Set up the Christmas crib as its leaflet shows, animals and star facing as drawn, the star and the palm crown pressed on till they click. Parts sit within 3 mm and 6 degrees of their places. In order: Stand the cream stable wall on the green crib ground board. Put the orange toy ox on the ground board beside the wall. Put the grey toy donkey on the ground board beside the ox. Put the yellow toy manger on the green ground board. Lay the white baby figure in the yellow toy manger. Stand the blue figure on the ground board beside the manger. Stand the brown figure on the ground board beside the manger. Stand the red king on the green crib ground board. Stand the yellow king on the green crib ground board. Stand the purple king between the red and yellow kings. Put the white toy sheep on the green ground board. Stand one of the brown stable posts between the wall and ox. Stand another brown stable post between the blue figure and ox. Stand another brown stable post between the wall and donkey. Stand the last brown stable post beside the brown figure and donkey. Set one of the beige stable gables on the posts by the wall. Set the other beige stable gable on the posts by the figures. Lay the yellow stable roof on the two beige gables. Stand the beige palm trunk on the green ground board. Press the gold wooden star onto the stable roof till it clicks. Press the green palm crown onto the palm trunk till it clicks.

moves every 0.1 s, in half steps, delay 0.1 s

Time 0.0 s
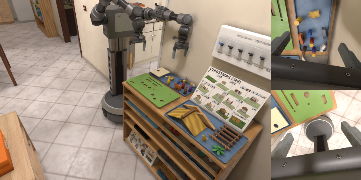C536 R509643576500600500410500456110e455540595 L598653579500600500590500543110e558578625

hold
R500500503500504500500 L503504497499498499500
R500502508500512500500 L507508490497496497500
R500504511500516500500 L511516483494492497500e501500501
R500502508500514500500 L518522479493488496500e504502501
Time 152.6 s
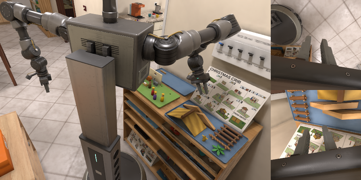C536 R619665465536583458446556563028e617558468 L350687493499600499457500590023e330559511

R573560423524572445500e526574453
R574564427526572445500e521572456 Le500500500
R576566426526572442500
R573562429526570442500
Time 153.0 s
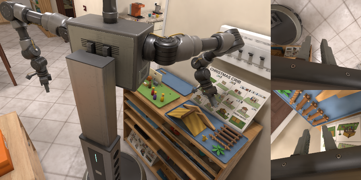C536 R635677449543576451508551586028e622572459 L351686493499600500457500590023e330559511

R569562433525566443500e505572466
R564558437525562446500e504572459
R557552441522554452500e500566466
R546544450518544459500e497558469
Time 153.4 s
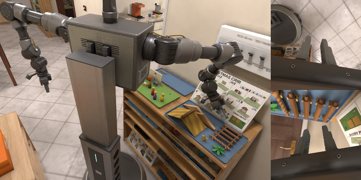C536 R649689436546568443561523576028e624587452 L351686493499600499457500590023e329559511

R535536459515534467500e497550472
R522524472511524477500
R514516483507514487500
R507508493503506494500
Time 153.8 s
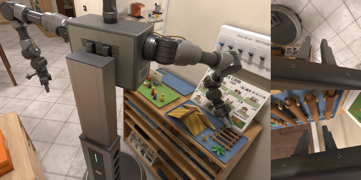C536 R656696428546564439578503562028e623596446 L351686493499600500457500590023e330559511

hold
R500500500
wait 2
R500516503
R499532504e490530499
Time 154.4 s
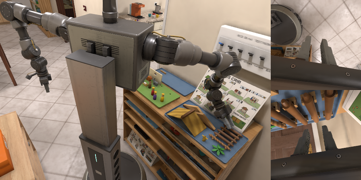C536 R656697428546564439580500560028e623597446 L351686493499600499457500590023e330559511

R499546501
R500550494
R500546497e484540499
R499532499e489530492
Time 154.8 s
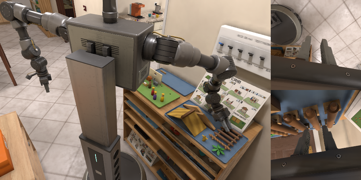C536 R656705428546564438580500560028e620605447 L351686493499600499457500590023e330559511

R499516499e494516494
hold
hold
R500498500500500500471
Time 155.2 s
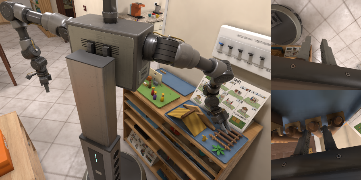C536 R656709427546564439580500560028e619609446 L351686493499600500457500590023e330559511

hold
hold
hold
hold
hold
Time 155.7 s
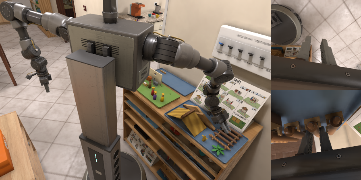C536 R656709427546564439580500560016e619609446 L351686493499600499457500590023e330559511

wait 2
L513504507500504500511
L528508517500508500500
L554516533500516500500
L575524546500522500500
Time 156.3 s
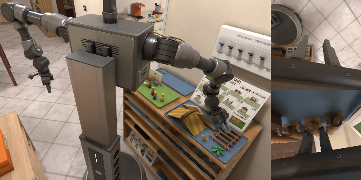C536 R656709427546564439580500560016e619609446 L354687495499600500461500592034e330560511

L594530556500526500500
L604532560500530500500
L609530563500532500500
L611528564500532500500
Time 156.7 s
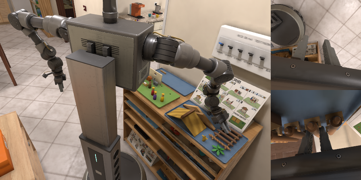C536 R656709427546564439580500560016e619609446 L373693507499600500479500598034e331572517

L611526564500530500500
L609522560500530500500
L608518558500530500500e583588578
L608514556499532501500
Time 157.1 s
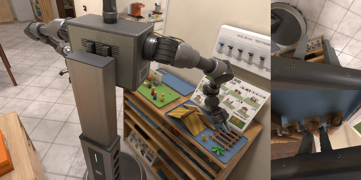C536 R656709427546564439580500560016e619609446 L395698520500600500500500600034e340592529

L614510556499532501500
L621508554500532500500
L621504551500530500500
L622500550500530500500
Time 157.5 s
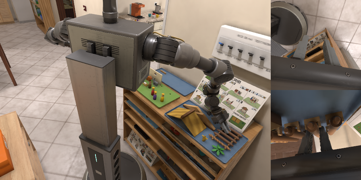C536 R656709427546564439580500560016e619609446 L418700533500600500522500597034e360606546

L621496548500530500500e629508565
L619494547500530500500e636482567
L623494546501530501500e639476558
L626492540500530500500e640472545
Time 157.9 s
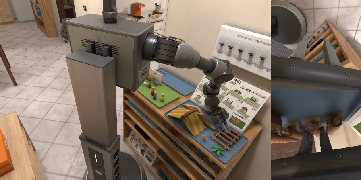C536 R656709427546564439580500560016e619609446 L440700542500600499540500592034e386609560

L626486537500530500500e635474531
L625482538500530500500e622478519
L623480537500530500500e615482509
L619480536501530499500
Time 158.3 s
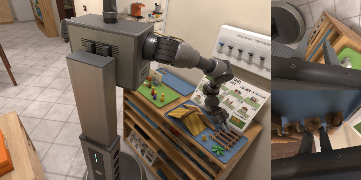C536 R656709427546564439580500560016e619609446 L468697552500600499560501580034e413604568

L618474534501528499500
L613472530501526499500e610458493
L599476527500522500500e600458489
L581482526501518499500e580468487
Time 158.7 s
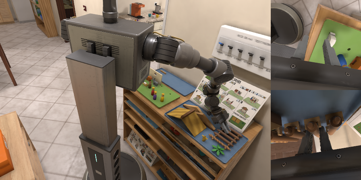C536 R656709427546564439580500560016e619609446 L491692559500600500575500567034e435599568

L554488516501512499500
L533492510501508499500
hold
L504500501500502500500
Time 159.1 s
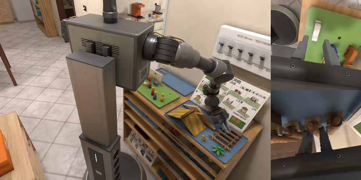C536 R656709427546564439580500560016e619609446 L502690563500600500580500560034e447594566

hold
hold
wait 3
L497500500
hold
